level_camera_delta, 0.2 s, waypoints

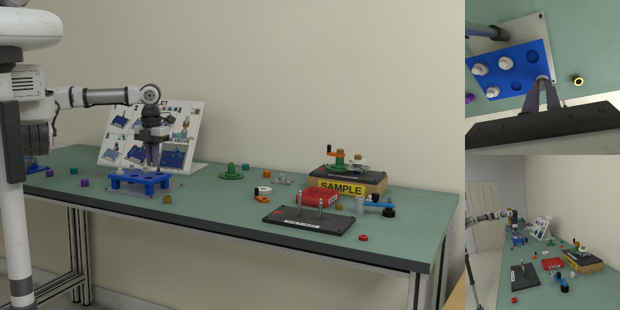R -261 390 1659, 0 100 0, 88 0 -48, 14. Base. Camera 500, 0 21 98, 100 -1 0

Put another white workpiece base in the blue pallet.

R485519497500500500495
